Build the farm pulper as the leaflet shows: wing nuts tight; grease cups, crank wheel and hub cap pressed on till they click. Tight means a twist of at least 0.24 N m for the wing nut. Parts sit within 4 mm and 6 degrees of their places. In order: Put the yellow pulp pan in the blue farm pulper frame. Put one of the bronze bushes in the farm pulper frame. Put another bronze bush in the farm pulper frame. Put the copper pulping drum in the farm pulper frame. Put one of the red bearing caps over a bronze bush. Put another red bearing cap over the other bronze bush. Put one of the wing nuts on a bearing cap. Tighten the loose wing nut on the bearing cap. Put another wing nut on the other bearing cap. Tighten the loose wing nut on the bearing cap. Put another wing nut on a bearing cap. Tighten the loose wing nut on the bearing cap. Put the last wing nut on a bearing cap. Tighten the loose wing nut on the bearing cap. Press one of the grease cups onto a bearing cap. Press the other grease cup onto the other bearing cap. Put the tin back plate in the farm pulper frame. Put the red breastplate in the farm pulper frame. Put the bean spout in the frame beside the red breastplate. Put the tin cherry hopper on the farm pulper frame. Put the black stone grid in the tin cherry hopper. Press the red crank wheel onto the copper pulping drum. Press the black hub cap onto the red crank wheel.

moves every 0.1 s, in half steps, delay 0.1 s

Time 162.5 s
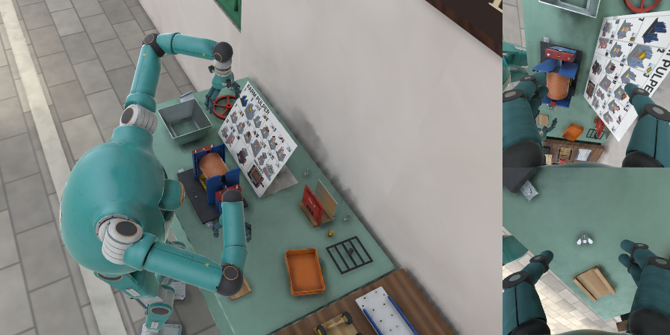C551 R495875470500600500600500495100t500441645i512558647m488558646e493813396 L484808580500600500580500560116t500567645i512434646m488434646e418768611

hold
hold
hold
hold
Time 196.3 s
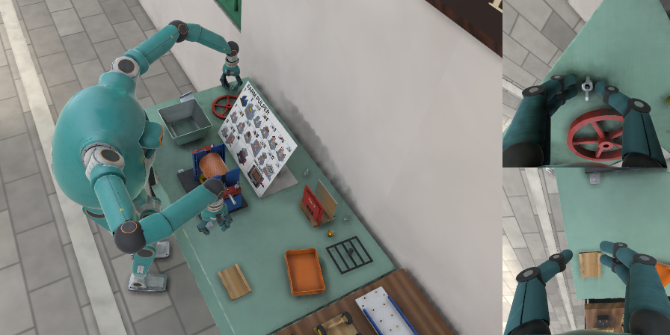C551 R480853464500600500589500545040t500471645i512528647m488528646e425785415 L490892700500600501592500461026t500522645i512480647m488479646e432793673

hold
Lt500495500i500505500m500505500
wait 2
Lt500495500i500505500m500505500
Lt500495500i500505500m500505500
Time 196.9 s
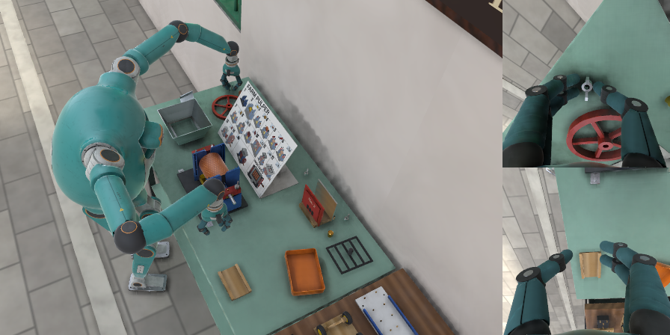C551 R480853464500600500589500545040t500471645i512528647m488528646e425786415 L490892700501600501592500461019t500519645i512483647m488483646e432794673

L497506501t500495500i500505500
Lt500495500i500505500m500505500
Lt500495500i500505500m500505500
Lt500499500i500505500m500501500
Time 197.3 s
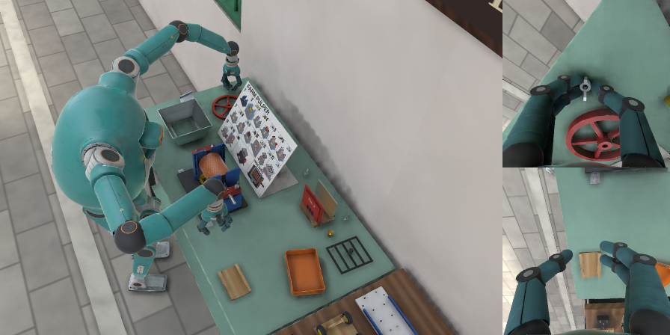C551 R480853464500600500589500545040t500471645i512528647m488528646e425786415 L490892700501600500592499461010t500515646i512489647m488487647e432794673

Lt500497498i500501499m500501499
Lt500494497i500503498m500503498
Lt500490496i500504498m500506498
Lt500490497i500505498m500506498
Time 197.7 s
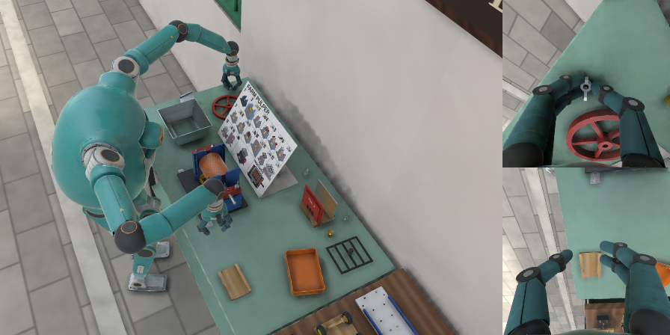C551 R480853464500600500589500545040t500471645i512528647m488528646e425786415 L490892700501600500592499461009t500515645i512490646m488488646e432794673

Lm500506498
Li500506498
hold
hold
L496490500
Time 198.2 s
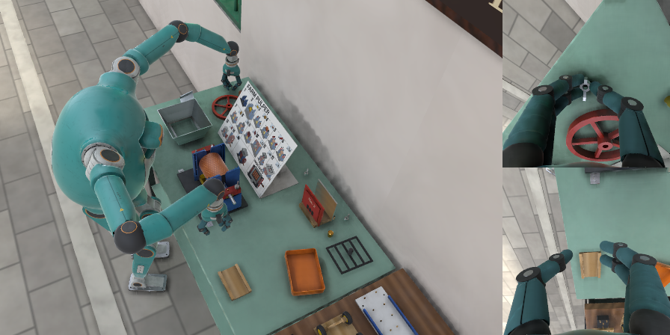C551 R480853464500600500589500545040t500471645i512528647m488528646e425785415 L490892700501600501592499461007t500513645i512490646m488489646e432794673

L496476498
L501464498
L501462494
L499452473500508500500e486456502
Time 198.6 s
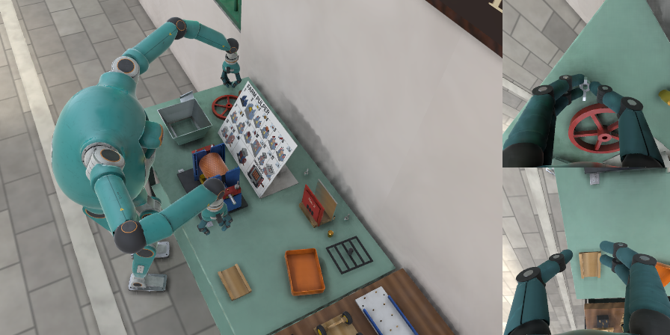C551 R480853464500600500589500545040t500471645i512528647m488528646e425785415 L490886700501600501592500461007t500513645i512490647m488488646e430790674

L494444445499518502500
L490446410499534502500
L485454386499546502500
L485458382500554500500
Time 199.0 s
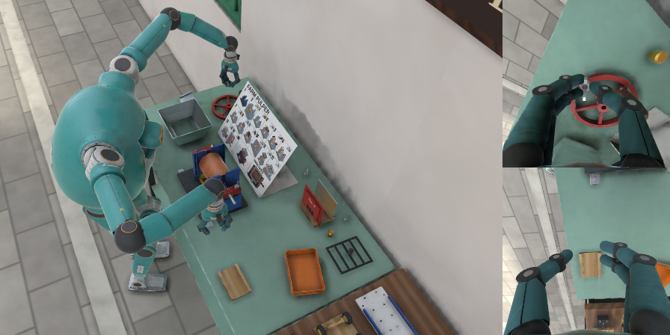C551 R480853464500600500589500545040t500471645i512528647m488528646e425785415 L488875685500600501583500444007t500513645i512490647m488488646e425780675

L487460387500558500500
L484466394499558502500
L482472398499560502500e498478495
L482476404497558501500e503480493
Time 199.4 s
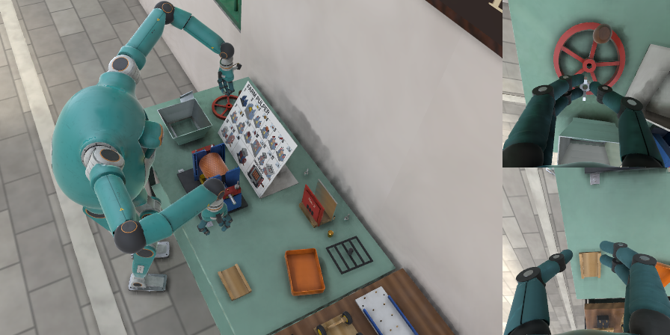C551 R480853464500600500589500545040t500471645i512528647m488528646e425785415 L484867661501600501552501415007t500513645i512490647m488488646e421773676

L485476408497558501500
L485474408499558502500
L485474406500560500500
L486478404500560500500
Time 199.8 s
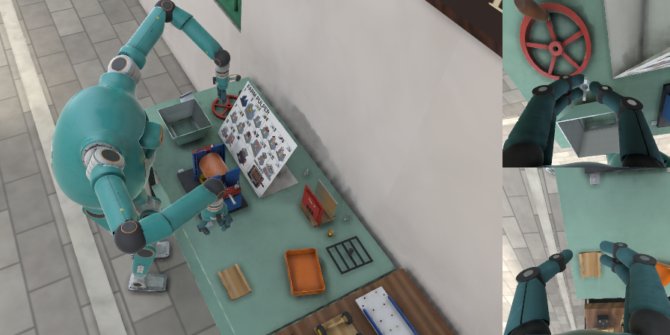C551 R480853464500600500589500545040t500471645i512528647m488528646e425786415 L481862641501600501511500401007t500513645i512490647m488488646e422770674

L488480400499558502500e536482474
L488482400499558502500e543482467
L489480403497558501500e543480462
L488476400497558501500
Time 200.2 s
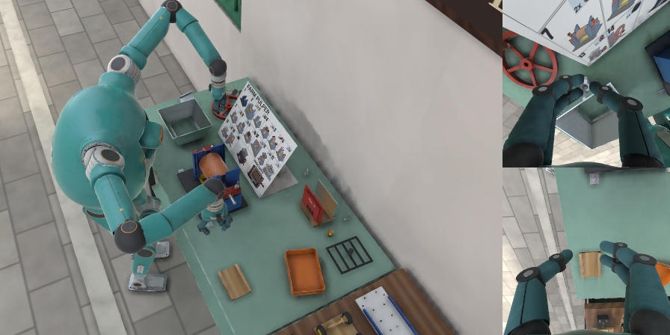C551 R481853464500600500589500545040t500471645i512528647m488528646e425785415 L478857620501600500467501406007t500513645i512490647m488488646e429766669

L488472396500558500500
L487474391500560500500
L486478389500558500500e555482435
L487482382499554502500e559482421
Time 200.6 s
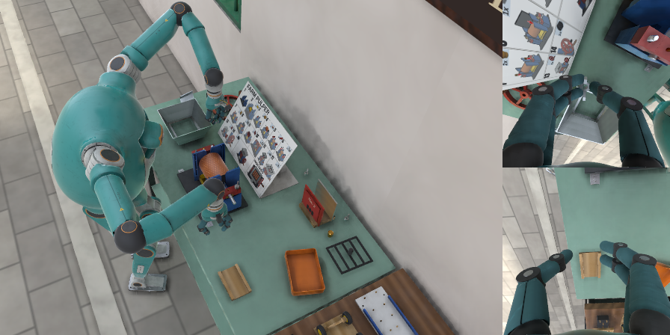C551 R480853464500600500589500545040t500471645i512528647m488528646e425785415 L475852597501600500430501429007t500513645i512490647m488488646e440762658

L490490381497548501500e558488414
L493508403498532499500e551504426
L496522430498518499500e540512441
L498518466
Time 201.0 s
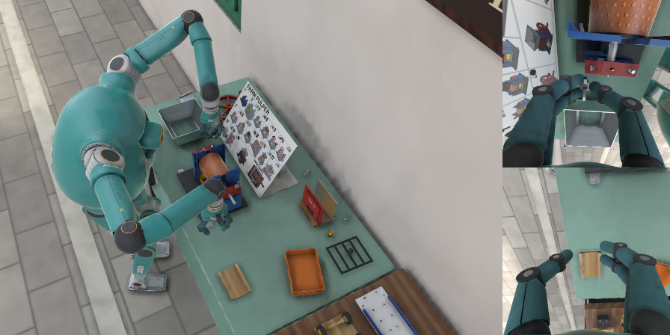C551 R480853464500600500589500545040t500471645i512528647m488528646e425785415 L472852574500600500412500453007t500513645i512490647m488488646e452760641

L500506489500502500500
hold
hold
L498508495498496499500
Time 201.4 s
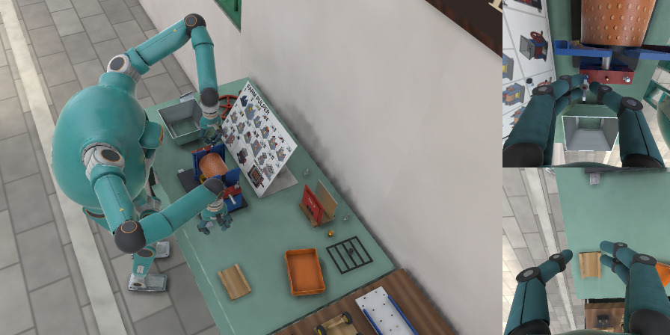C551 R480853464500600500589500545040t500471645i512528647m488528646e425785415 L472853572500600500411500455007t500513645i512490647m488488646e455761636

L495514491497494497500
L496512494
hold
hold
